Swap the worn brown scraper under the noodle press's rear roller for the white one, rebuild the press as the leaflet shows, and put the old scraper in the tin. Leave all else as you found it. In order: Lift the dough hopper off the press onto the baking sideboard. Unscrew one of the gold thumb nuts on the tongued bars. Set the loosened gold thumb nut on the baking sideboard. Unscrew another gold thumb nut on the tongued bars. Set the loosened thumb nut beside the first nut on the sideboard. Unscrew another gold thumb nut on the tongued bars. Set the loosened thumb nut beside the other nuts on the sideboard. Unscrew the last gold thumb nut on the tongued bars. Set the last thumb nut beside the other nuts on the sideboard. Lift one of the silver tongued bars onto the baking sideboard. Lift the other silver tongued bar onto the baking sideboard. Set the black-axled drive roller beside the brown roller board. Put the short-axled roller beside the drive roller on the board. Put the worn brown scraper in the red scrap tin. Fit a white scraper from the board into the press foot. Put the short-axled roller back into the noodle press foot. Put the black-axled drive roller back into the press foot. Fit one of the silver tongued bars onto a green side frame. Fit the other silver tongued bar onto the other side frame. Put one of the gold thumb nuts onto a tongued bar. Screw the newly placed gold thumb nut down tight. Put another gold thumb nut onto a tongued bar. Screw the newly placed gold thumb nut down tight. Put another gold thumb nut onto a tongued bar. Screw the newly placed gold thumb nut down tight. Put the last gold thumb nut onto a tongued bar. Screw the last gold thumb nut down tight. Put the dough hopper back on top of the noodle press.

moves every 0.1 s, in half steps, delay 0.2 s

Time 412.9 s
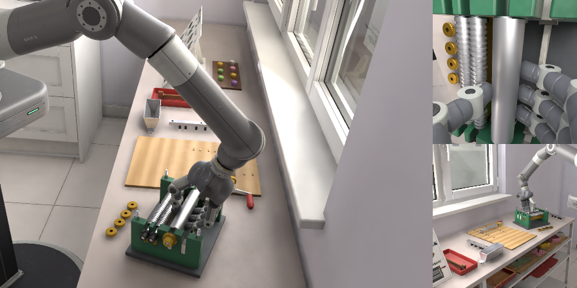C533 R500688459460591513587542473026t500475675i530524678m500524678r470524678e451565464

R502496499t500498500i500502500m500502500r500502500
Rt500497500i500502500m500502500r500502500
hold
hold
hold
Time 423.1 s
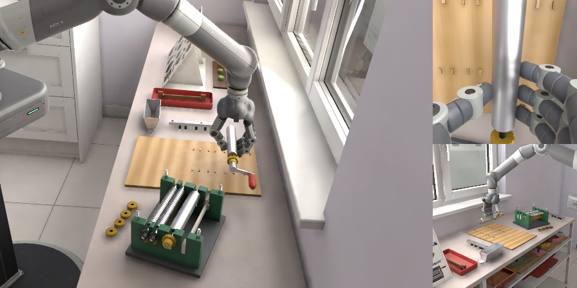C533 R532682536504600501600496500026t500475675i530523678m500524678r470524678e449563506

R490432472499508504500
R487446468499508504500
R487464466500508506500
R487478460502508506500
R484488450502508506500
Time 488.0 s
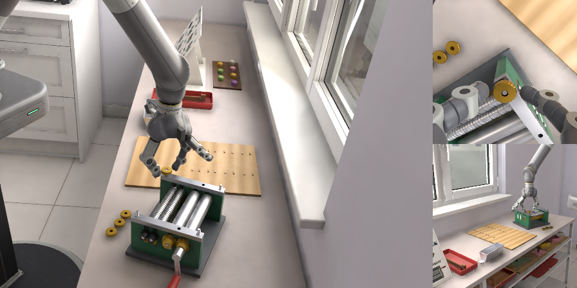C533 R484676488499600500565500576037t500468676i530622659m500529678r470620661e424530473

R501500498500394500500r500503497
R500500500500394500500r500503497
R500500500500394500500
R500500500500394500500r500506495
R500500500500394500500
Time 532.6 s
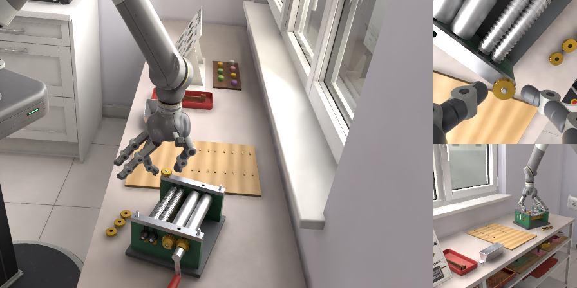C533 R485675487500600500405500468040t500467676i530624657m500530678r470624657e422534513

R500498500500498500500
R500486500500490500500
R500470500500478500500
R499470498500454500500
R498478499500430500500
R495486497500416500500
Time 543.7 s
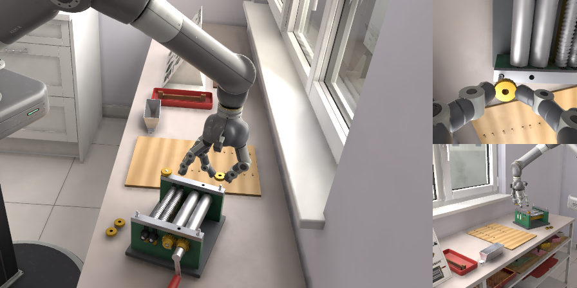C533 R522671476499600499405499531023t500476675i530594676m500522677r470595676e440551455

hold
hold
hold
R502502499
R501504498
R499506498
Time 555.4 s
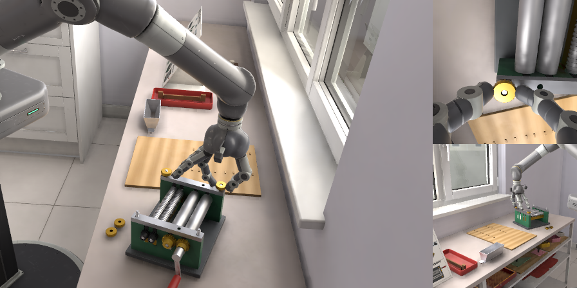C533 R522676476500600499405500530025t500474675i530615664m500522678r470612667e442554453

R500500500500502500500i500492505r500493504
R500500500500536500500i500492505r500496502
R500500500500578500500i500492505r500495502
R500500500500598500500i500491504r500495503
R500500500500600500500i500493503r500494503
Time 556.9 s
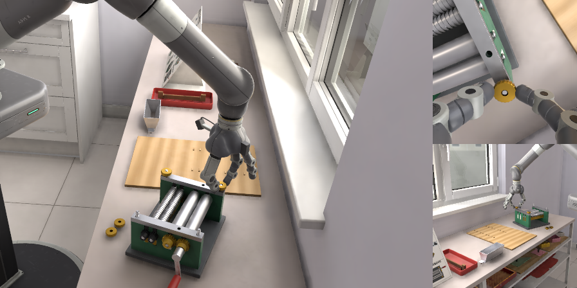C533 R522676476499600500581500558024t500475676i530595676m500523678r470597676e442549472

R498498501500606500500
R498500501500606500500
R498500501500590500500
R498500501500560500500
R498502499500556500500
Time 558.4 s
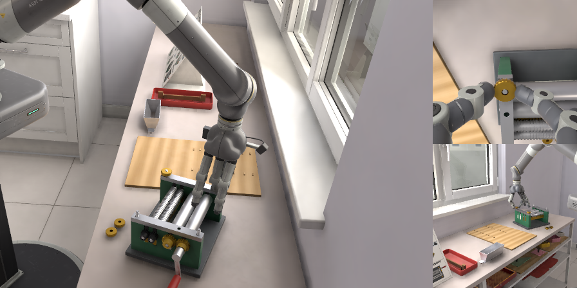C533 R523676476501600500445500416023t500475676i530595676m500522677r470596676e443552499

R499500498500602500500
R498500499500602500500
R498500499498602501500
R498500499498602501500
R498500499500602500500
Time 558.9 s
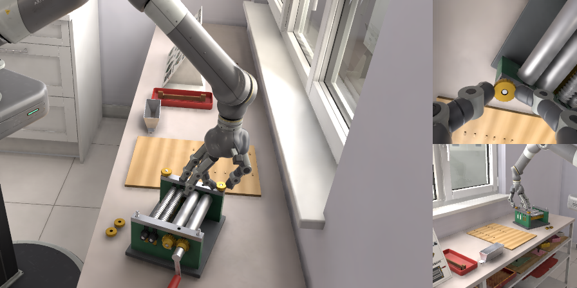C533 R523676476500600500400500501023t500475676i530595676m500521677r470596676e444557510

R498500499500578500500
R498500499500536500500
hold
hold
Rt500507498m500489497r500500499
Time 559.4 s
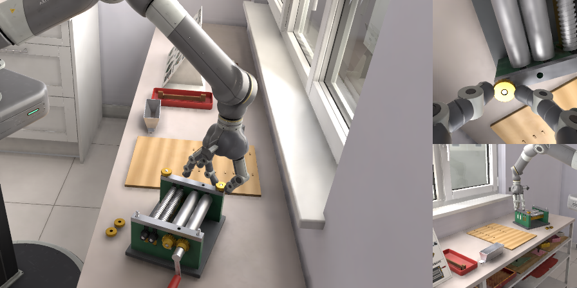C533 R522676476500600500422500562023t500475676i530595676m500521677r470596676e444562516

Rt500503499m500496499r500500499
Rt500499500m500501500r500501500e502506506
Rt500498500m500502500r500501500
Rt500497500m500503500
Rt500496500m500504500
Rt500495500i500514493m500505500r500513492
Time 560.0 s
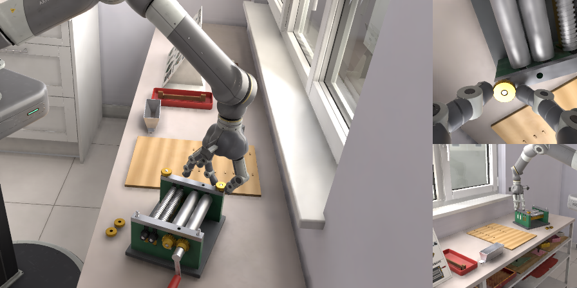C533 R522676476500600499421500562027t500473676i530595676m500524678r470597676e444562517

Rt500497500i500517491r500520488
Ri500517490r500520487
R500500500i500516489r500515489
Ri500513490r500509492
Ri500510492r500506494
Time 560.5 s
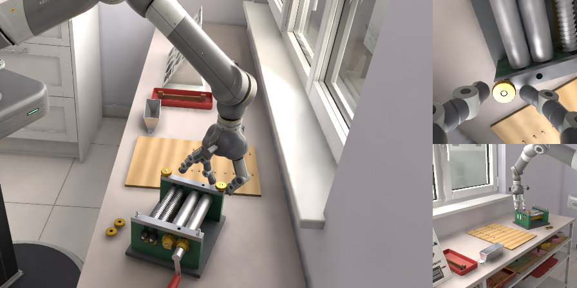C533 R522676475500600499421500561036t500469676i530612667m500529678r470616664e444562517

R500500500500492500500r500504497
R500500500500454500500
R500500500500414500500
R499498498500396500500
R500498500500394500500
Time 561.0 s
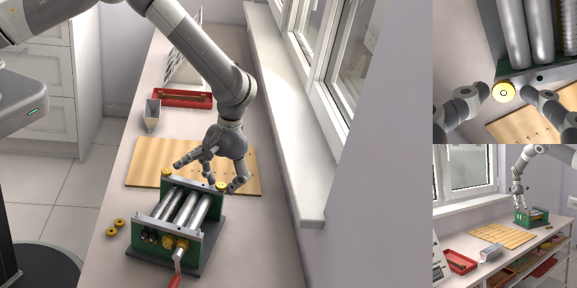C533 R522677476500600499408500540037t500469676i530624657m500529678r470625657e444560513

R500500500500394500500r500501499
R500500500500394500500
R500498500500394500500
R500498500500394500500
R500500500501394502500
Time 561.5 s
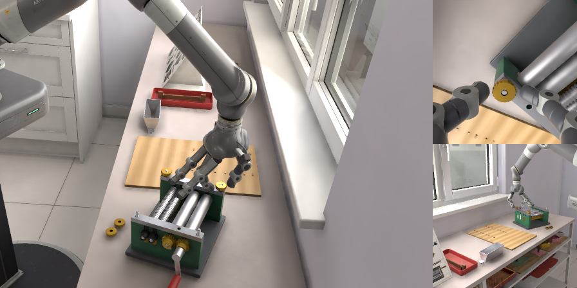C533 R523676476501600499419500442037t500469676i530624657m500529678r470623658e443553502

R499500498501394502500
R499498498502394499500
R498498501502394499500
R500500500500394500500
R500500500501394502500
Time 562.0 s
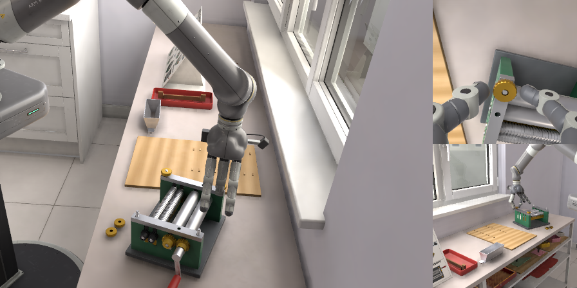C533 R522676477501600500520500402037t500469676i530624657m500529678r470623658e443549491

R500500500501394502500
R499500498500396500500
R499500498502394499500
R500500500502394501500
R500500500500396500500
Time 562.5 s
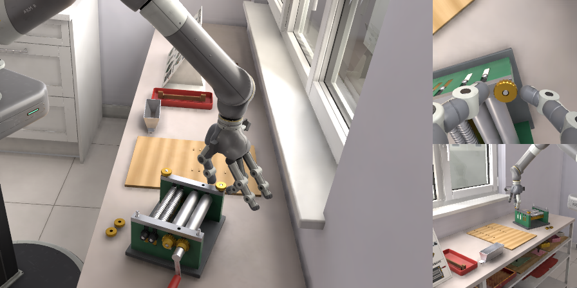C533 R522676477500600500594500467037t500469676i530624657m500529678r470623658e443548480

R498500501500394500500
R498498501500394500500
R499500498500394500500
R500502500501394502500
R500500500501394502500
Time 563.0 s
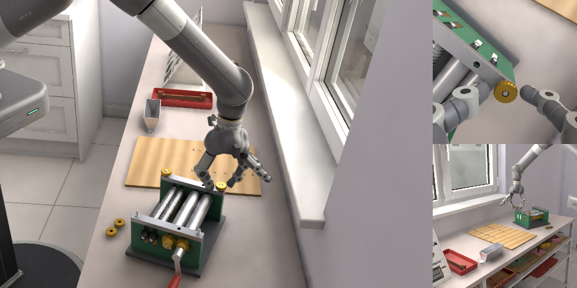C533 R521676476500600500583500556037t500469676i530624657m500529678r470623658e442549470

R500500500500396500500
R500500500500394500500
R500500500500394500500
R500500500500394500500
R500500500500396500500
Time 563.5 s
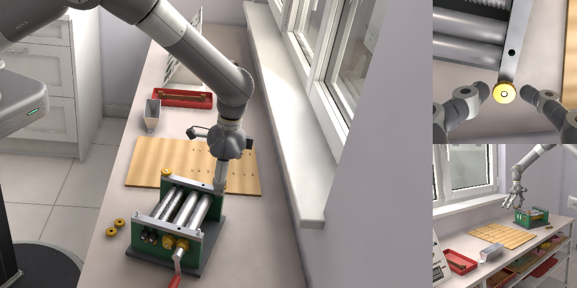C533 R522676476499600499494501600037t500469676i530624657m500529678r470623658e442551461

R500500500500398500500
R500500500501398502500
R498502501501402502500e500524454
R500500500500436500500e498524455
R501500498500478500500
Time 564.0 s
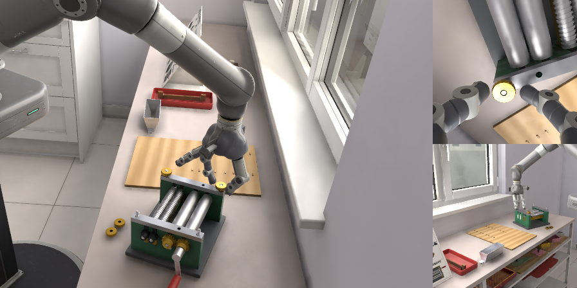C533 R522676476499600499412500548037t500469676i530624657m500529678r470623658e442555452

hold
R501500502500500500500
hold
Rt500503500m500498500
Rt500505500m500495500
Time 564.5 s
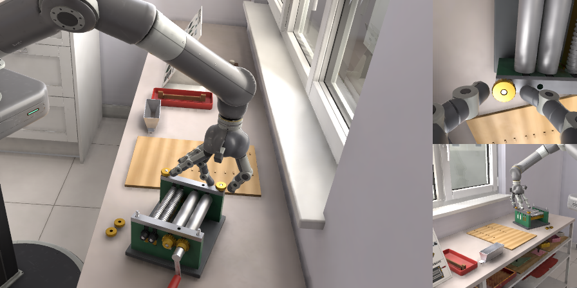C533 R522676476500600499405500530037t500469676i530624657m500529678r470623658e442557449

Rt500505500
Rt500505500m500495500
Rt500501500m500495500
Rm500495500
Rt500504499m500496499r500501499
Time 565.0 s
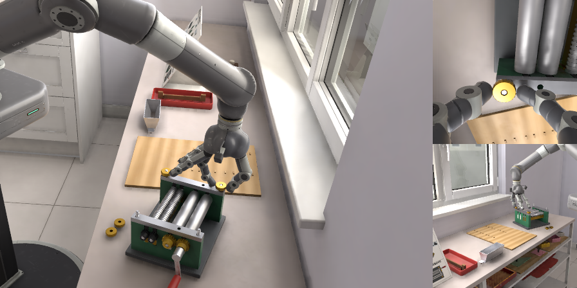C533 R522676476500600499405500530027t500473676i530624657m500523679r470623658e442557449

Rt500508497i500495504m500491496r500498502
Rt500512496i500493506m500485494r500494505
Rt500512496i500493506r500491507
Ri500492506m500485495r500491507
Ri500492506r500494505
Ri500492506r500497502
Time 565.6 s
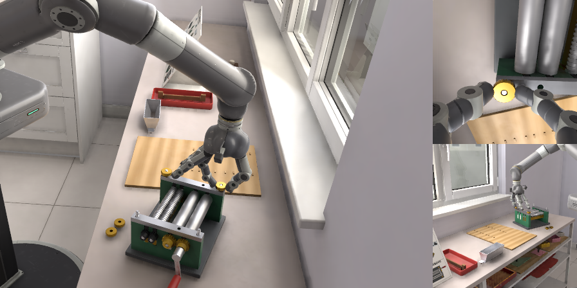C533 R522677476500600499405500530024t500475676i530617664m500522678r470612668e442557449

R498498499500504500500i500492505
R500498500500536500500i500492505r500498501
R500498500500576500500r500497502
R500498500499598498500i500494504r500497502
R500498500499602498500i500495503r500496502
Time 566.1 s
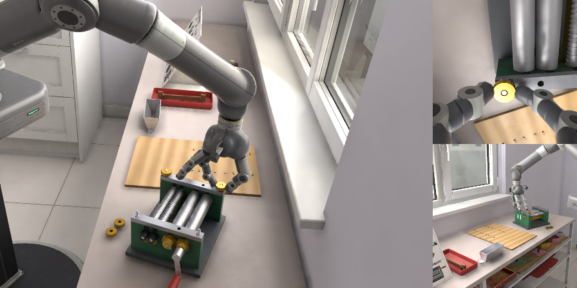C533 R522677476499600499423500564024t500475676i530604672m500522678r470607671e442556451

R498498501500602500500r500498501
R498498501500602500500i500499500
R498498501500602500500r500497501
R498498501500602500500i500499500
R500498500500602500500i500497501
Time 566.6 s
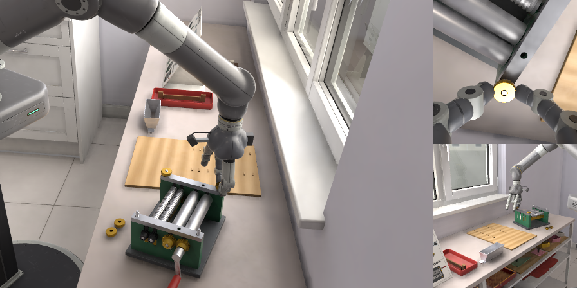C533 R522677476499600500512500599024t500475676i530600674m500522678r470602673e442552458

R498498501500604500500r500495502
R498498501500606500500i500496501r500495502
R498498501500606500500
R498498501500606500500i500498501r500497501
R500498500500606500500
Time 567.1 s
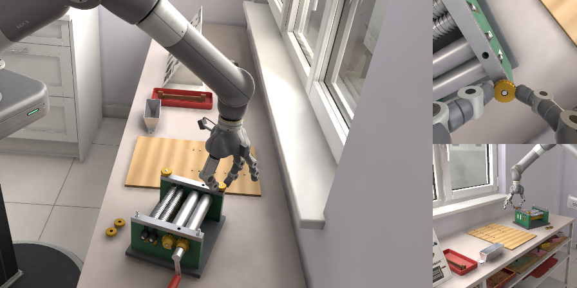C533 R522677476500600501591500542024t500475676i530595676m500522678r470596675e442550467

R500498500498606501500
R500498500498606501500
R500498500500592500500
R500500500500564500500
R500500500500556500500
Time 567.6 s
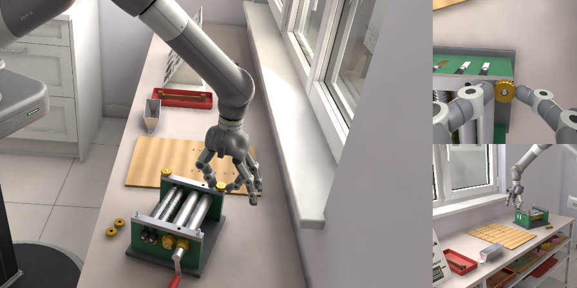C533 R522677477500600500590500456024t500475676i530595676m500522678r470595676e443549476

R500500500500576500500
R498500501499594498500
R498500501499602498500
R500500500500602500500
R500500500500602500500
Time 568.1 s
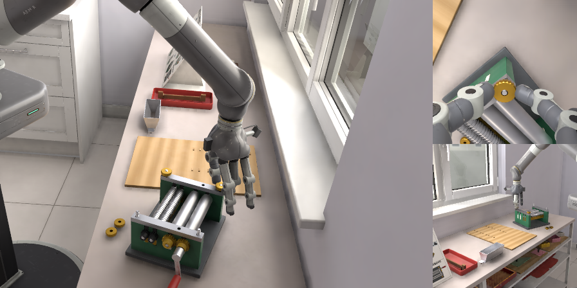C533 R523677477501600500532500405024t500475676i530595676m500522678r470595676e443549484

R500500500500602500500
R500500500500602500500e502506531
R500500500500602500500
R498498501498602501500
R498500501498600501500
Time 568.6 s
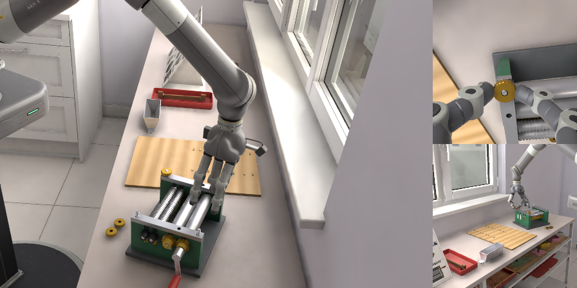C533 R523677476500600500438500421023t500475676i530595676m500522678r470595676e443550493

R500500500500600500500
R498500501500602500500
R498500501500602500500
R498500501498602501500
R498500501498602501500
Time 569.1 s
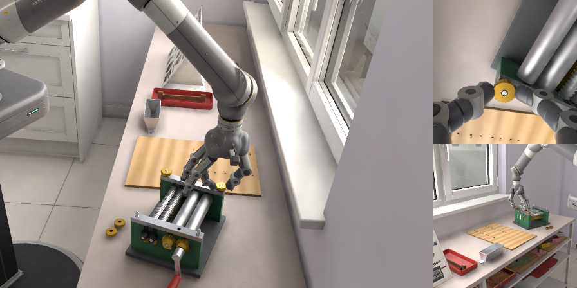C533 R523677476500600500400500508023t500475676i530595676m500522678r470595676e444554504

R500498500499582498500
R498498501500540500500
R498498501500510500500
hold
hold
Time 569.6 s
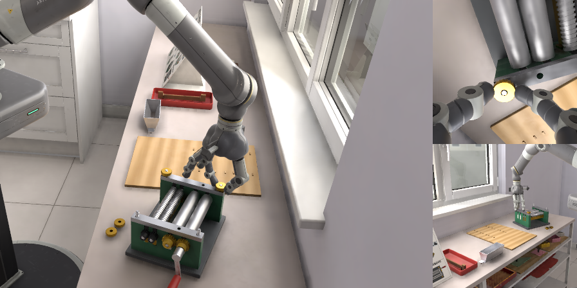C533 R522677476500600499422500562023t500475676i530595676m500522678r470595676e444558511

R499498498t500506498m500492497
Rt500501500m500499500
Rt500499500m500501500
R499498498500494500500t500497500m500502500e500506508
R499498498500462500500t500496500m500503500
R500500500500430500500t500495500i500507497m500505500r500507497
R500500500500412500500t500497500i500517491r500518490
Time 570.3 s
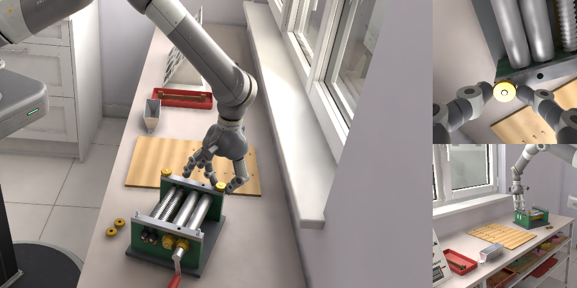C533 R522676476500600499414500551029t500472676i530595676m500524678r470595676e444558511

R500500500500402500500t500498500i500519489r500520489
R500498500500396500500i500516489r500519488
R500498500500394500500i500513490r500513490
R500498500500392500500i500511492r500508493
R500500500500392500500i500508494r500504496
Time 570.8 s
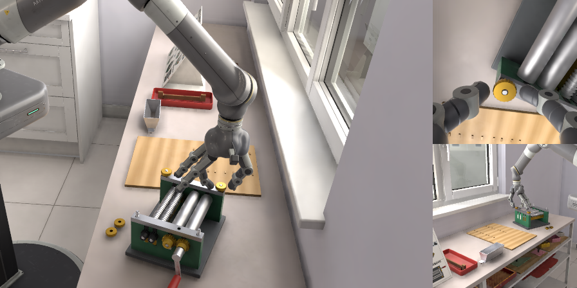C533 R523676476500600499405500470036t500469676i530615665m500529678r470618663e443553501

R500500500502394499500r500503497
R500500500502396501500i500501499r500503497
R499500498500394500500
R500500500500394500500r500507494
R498498501500394500500
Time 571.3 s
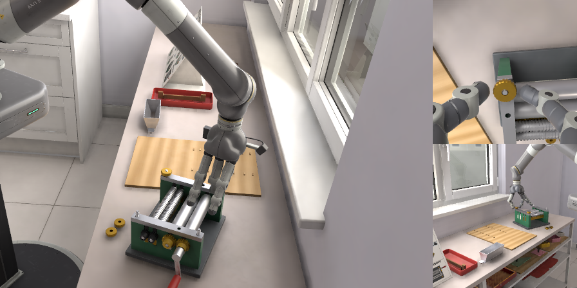C533 R523677476501600500478500402037t500469676i530624657m500529678r470618663e443549490

R500500500500394500500
R500500500501394502500
R500500500501396502500
R499500498500394500500
R499500498502394499500
